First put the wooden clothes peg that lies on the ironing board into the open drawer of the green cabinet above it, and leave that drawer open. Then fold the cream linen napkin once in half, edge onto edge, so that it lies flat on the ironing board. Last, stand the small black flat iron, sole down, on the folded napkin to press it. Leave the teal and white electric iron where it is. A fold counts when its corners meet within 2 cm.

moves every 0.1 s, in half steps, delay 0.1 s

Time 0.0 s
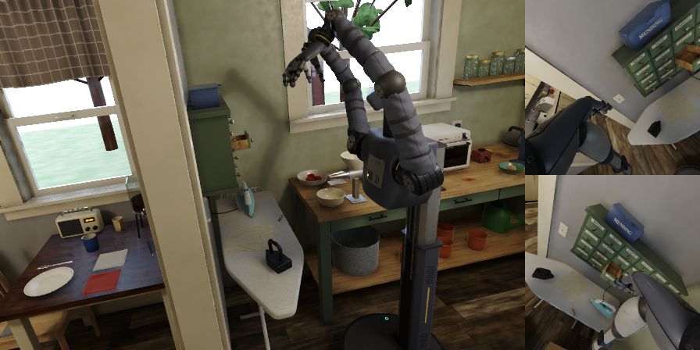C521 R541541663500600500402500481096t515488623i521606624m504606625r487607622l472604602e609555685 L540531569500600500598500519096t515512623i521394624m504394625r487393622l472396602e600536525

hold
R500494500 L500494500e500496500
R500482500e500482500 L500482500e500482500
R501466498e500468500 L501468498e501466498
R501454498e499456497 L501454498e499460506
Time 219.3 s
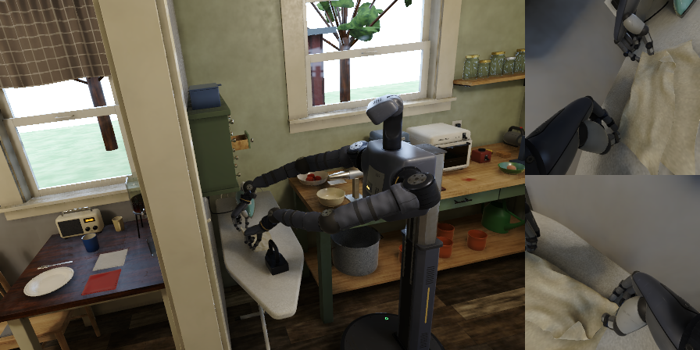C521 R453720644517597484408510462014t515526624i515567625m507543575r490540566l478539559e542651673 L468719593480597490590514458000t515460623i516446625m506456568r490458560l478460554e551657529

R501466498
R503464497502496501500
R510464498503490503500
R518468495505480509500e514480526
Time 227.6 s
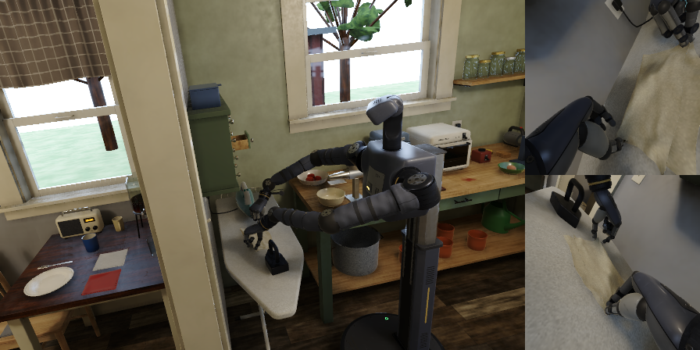C521 R475720651490599486441483421000t513542626i517552626m506545563r489543556l478541551e564649694 L468717594480597490590514458012t515473625i515434625m506456574r490460566l479461560e551656528

L513468506501504492500
L523480513503506488500
L531492518507508484500
L536500523508510482500
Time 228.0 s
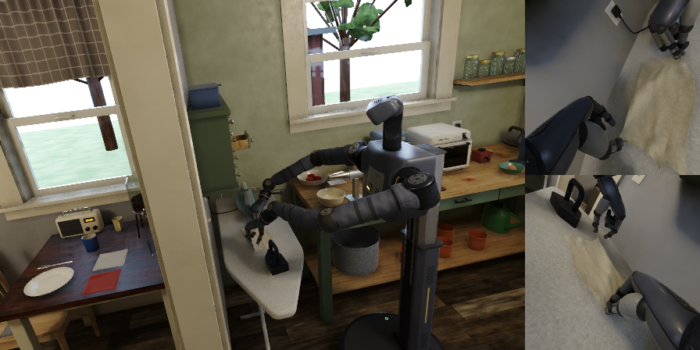C521 R475720651490599486441483421000t513542626i517552626m506545563r489543556l478541551e564649694 L471711596486599493589509455012t515473625i515434625m506456574r490460566l479461560e550654526

L537502521508510482500
L529502518507508485500
L523502513505506489500
L512500508503504493500
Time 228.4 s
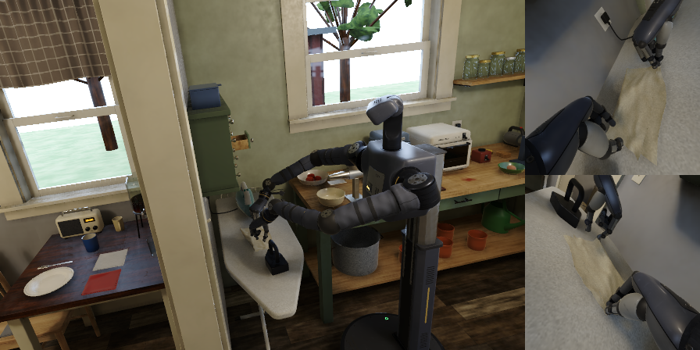C521 R475720651490599486441483421000t513542626i517552626m506545563r489543556l478541551e564649694 L479712600497600499586502450012t515473625i515434625m506456574r490460566l479461560e550655525

L504500502
hold
hold
L501514498e501500503
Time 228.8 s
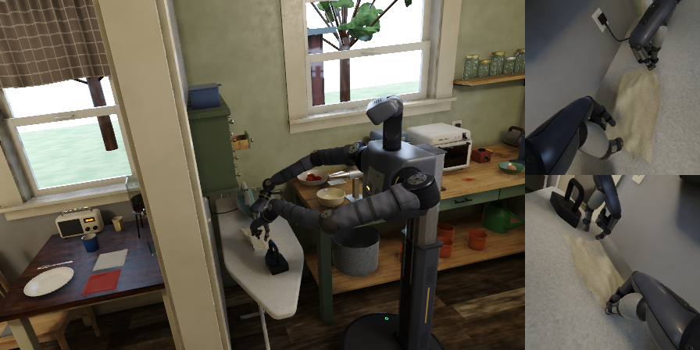C521 R475720651490599486441483421000t513542626i517552626m506545563r489543556l478541551e564649694 L480712601500600500586500449012t515473625i515434625m506456574r490460566l479461560e550655525

L501528498e504506506
L502534501e505512509
L500534500
L500530500
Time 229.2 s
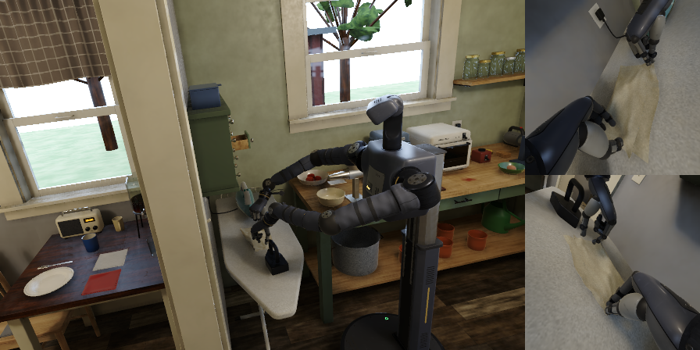C521 R475721651490599486441483421000t513542626i517552626m506545563r489543556l478541551e564649694 L480718601500600500586500449012t515473625i515434625m506456574r490460566l479461560e551656526

L502526501
L509516504
L514504504
L517504506
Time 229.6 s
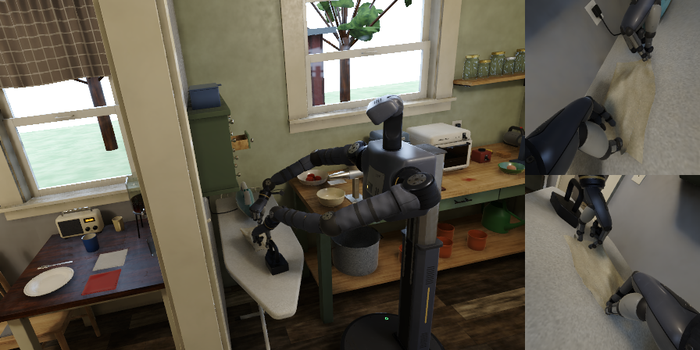C521 R476720651490599486441483421000t513542626i517552626m506545563r489543556l478541551e564649694 L481722601500600500586500449011t514471624i515434625m506456574r490460566l479461560e552659528

R500500500 L518504508t501502500
L518504508
L518504508t502503500
L518502508
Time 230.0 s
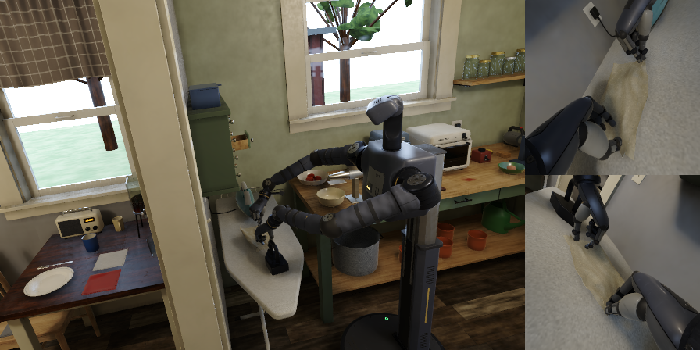C521 R476720651490599486441483421000t513542626i517552626m506545563r489543556l478541551e564649694 L484722603500600500586500449011t514471624i515434625m506456574r490460566l479461560e552660526

L517500506t502503501
L509490500t502503501
L500474496
L494460493t500501500
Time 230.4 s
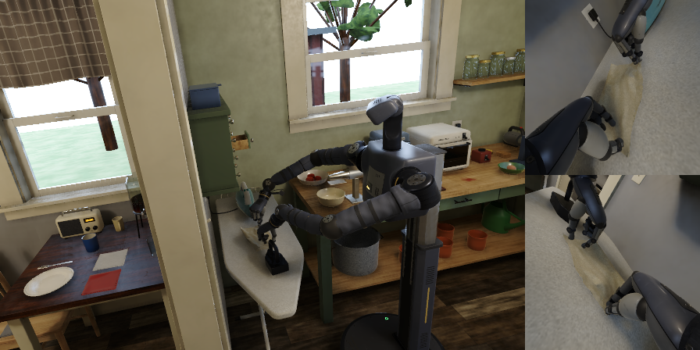C521 R476720651490599486441483421000t513542626i517552626m506545563r489543556l478541551e564649694 L487720604500600500586500449014t516474625i515434625m506456574r490460566l479461560e552660525

L494454493t499499500
L494460493
L496474494t499498500e493480492
L497486497
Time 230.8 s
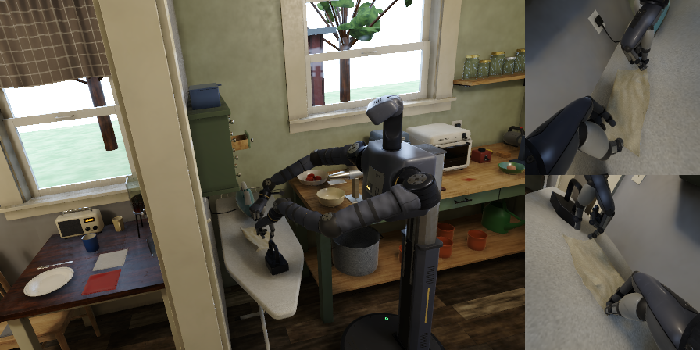C521 R476720651490599486441483421000t513542626i517552626m506545563r489543556l478541551e564649694 L486712602500600500586500449014t515474625i515434625m506456574r490460566l479461560e550657522

hold
L500500500
hold
L501500498500498500500
L495502487498490495500
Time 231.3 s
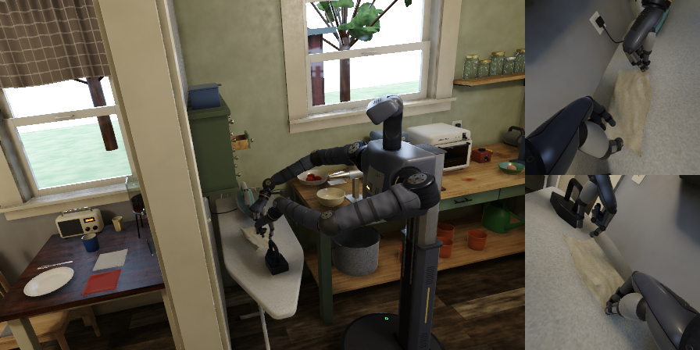C521 R476720651490599486441483421000t513542626i517552626m506545563r489543556l478541551e564649694 L485711602500600500586500449012t515473625i515434625m506456574r490460566l479461560e550655522

L486504474494482489500
L479506464492474483500
L478512461492472483500
L482520472496482489500
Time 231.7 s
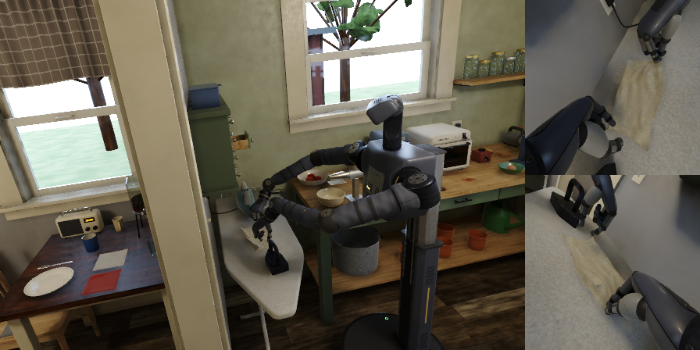C521 R476720651490599486441483421000t513542626i517552626m506545563r489543556l478541551e564649694 L482712596509600496592490462012t515473625i515434625m506456574r490460566l479461560e550654524

L483526484498492495500
L486524492
L486520496
L486518496
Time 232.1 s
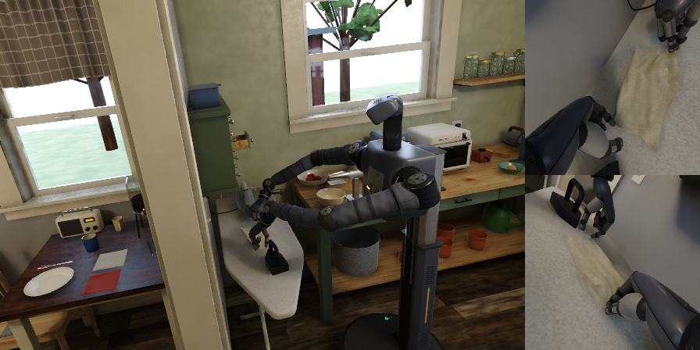C521 R476720651490599486441483421000t513542626i517552626m506545563r489543556l478541551e564649694 L479717593514599496594486468012t515473625i515434625m506456574r490460566l479461560e550654528

L484514497
L483508494
L485500495
L485478493
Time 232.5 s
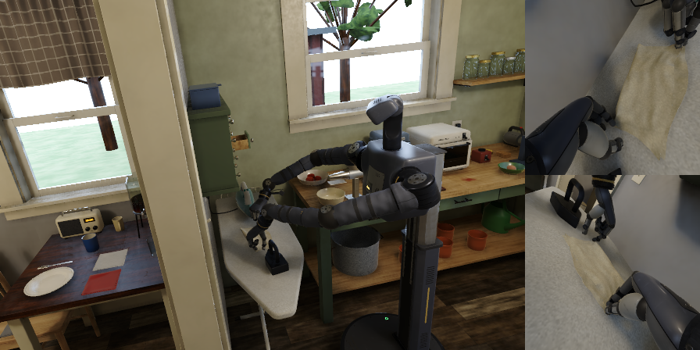C521 R476720651490599486441483421000t513542626i517552626m506545563r489543556l478541551e564649694 L476720592514599496594486468012t515473625i515434625m506456574r490460566l479461560e551654533

L489456495
L491452496
L493462497
L496480498
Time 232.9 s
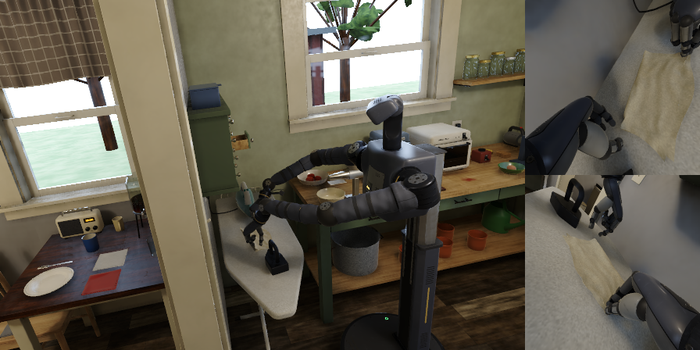C521 R476720651490599486441483421000t513542626i517552626m506545563r489543556l478541551e564649694 L473712591513599496594486468012t515473625i515434625m506456574r490460566l479461560e550651533

L500492500
hold
hold
Rt503516495
Rt502509497i501492497m500499501r500499502l500500501
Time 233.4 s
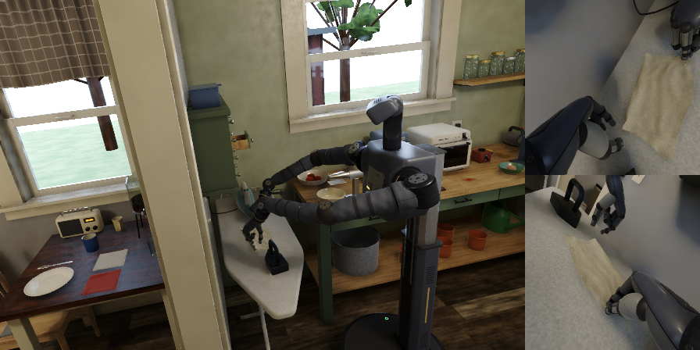C521 R476720651490599486441483421000t513542626i517552626m506545563r489543556l478541551e564649694 L473710591513599496594486468012t515473625i515434625m506456574r490460566l479461560e550649532

Rt501493500i499504500m500500504r501498506l501498505
Rt502488499i499513499m500497508
Rt502485498i498515499m500499509r500499504l501498506
Rr500500502
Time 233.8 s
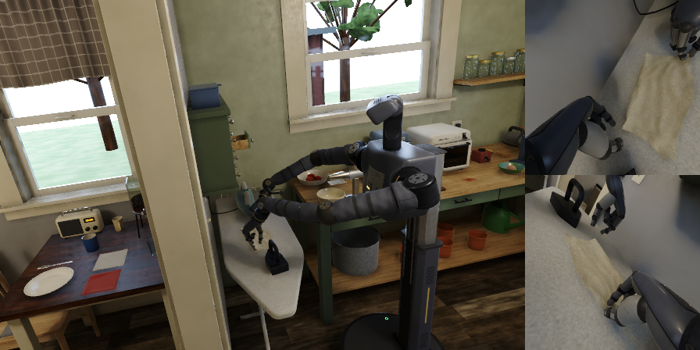C521 R476720651490599486441483421001t515535625i516558625m506543569r490541561l479540556e564649694 L473710591513599496594486468012t515473625i515434625m506456574r490460566l479461560e550649532

Rt500494499i499505500m500500502r500500502l500500503
Rt500499500m500500501r500500502
Rr500500502
R502500501r500500502
R503498503r500500502
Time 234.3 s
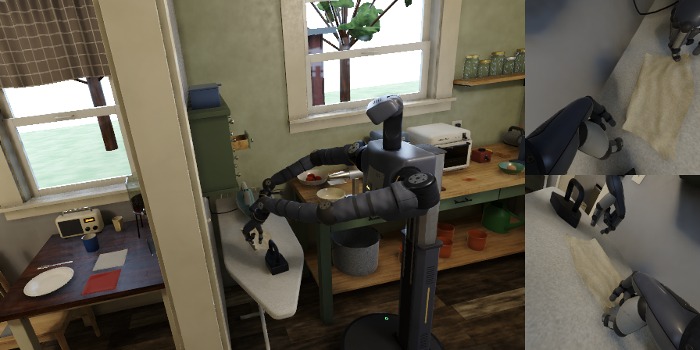C521 R476720651490599486441483421013t515527624i515567625m507543574r490541564l478539559e564649694 L473710591513599496594486468012t515473625i515434625m506456574r490460566l479461560e550649532

R505498504
R506498507
R507498510
R508496510
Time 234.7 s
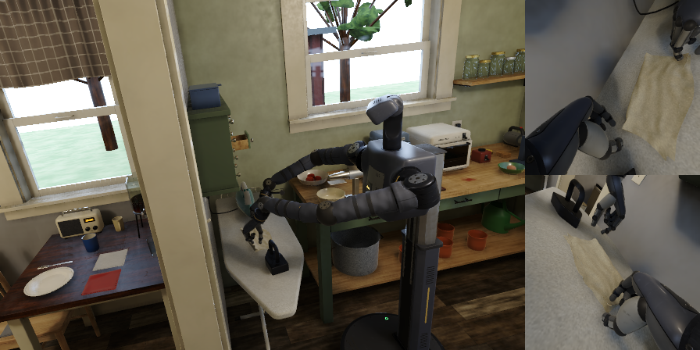C521 R476720652490599486441483421013t515527624i515567625m507543574r490541566l479539559e565649695 L473710591513599496594486468012t515473625i515434625m506456574r490460566l479461560e550649532

R508486510500504500500
R506474507501510498500
R502460501504518495500
R499450497507524494500
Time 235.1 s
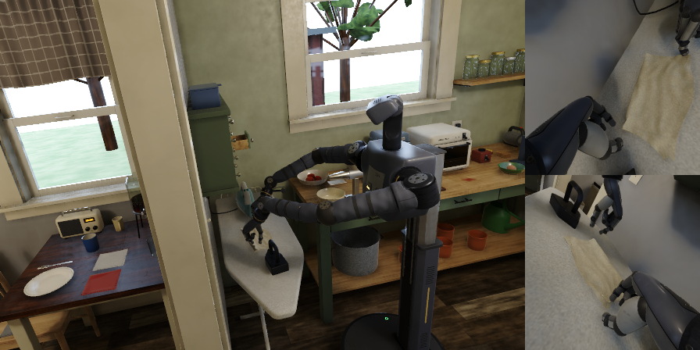C521 R478717655490599487438484423013t515527624i515567625m507543574r490541566l479539559e567646697 L473710591513599496594486468012t515473625i515434625m506456574r490460566l479461560e550649532

R498446495508528493500
R497448492508528493500
R498460495505522494500
R499472497502514496500
